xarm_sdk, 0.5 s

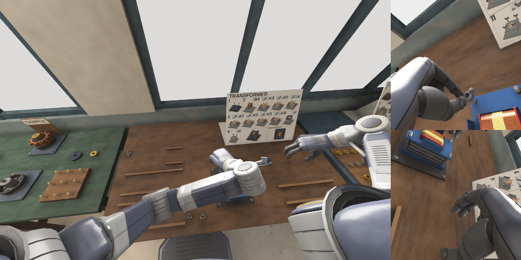R 345 -490 937, 0 0 -100, 36 93 0, 60, tips 15 9 124, 24 84 125, 6 85 125, -10 41 66, -22 39 59. L 360 -151 913, 11 1 -99, -96 -26 -11, 0, tips 18 -41 124, 18 -55 125, 6 -45 63, -10 -43 56, -22 -42 51. Base. Camera 110 -11 1454, 65 -7 -76, -10 -99 0
right.set_servo_cartesian([345.2, -489.9, 936.8, -179.9, -0.2, 159.1])
right.set_gripper_position(531)
right.move_thumb(15.2, 9.3, 124.3)
right.move_index(23.6, 84.0, 125.3)
right.move_middle(6.5, 84.7, 125.2)
right.move_ring(-9.9, 40.5, 66.0)
right.move_little(-21.6, 39.3, 59.4)
left.set_servo_cartesian([359.9, -151.2, 912.8, -173.6, -1.2, -75.1])
left.set_gripper_position(0)
left.move_thumb(18.2, -41.2, 124.0)
left.move_index(18.0, -54.5, 125.2)
left.move_middle(6.4, -44.7, 63.2)
left.move_ring(-10.2, -42.7, 55.6)
left.move_little(-21.9, -42.0, 50.6)
base.move(0.0, 0.0, 0.0)

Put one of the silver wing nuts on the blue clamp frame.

right.set_servo_cartesian([345.3, -489.9, 936.8, -179.9, -0.2, 159.1])
right.set_gripper_position(529)
right.move_thumb(15.2, 9.2, 124.3)
right.move_index(23.5, 83.8, 125.3)
right.move_middle(6.5, 84.5, 125.2)
right.move_ring(-10.0, 40.7, 65.1)
right.move_little(-21.3, 39.2, 58.9)
left.set_servo_cartesian([358.6, -150.7, 910.1, -173.6, -1.1, -75.2])
left.set_gripper_position(3)
left.move_thumb(21.2, -58.2, 117.0)
left.move_index(19.5, -37.0, 117.3)
left.move_middle(6.4, -44.7, 63.1)
left.move_ring(-10.3, -43.0, 55.3)
left.move_little(-21.5, -41.9, 50.6)
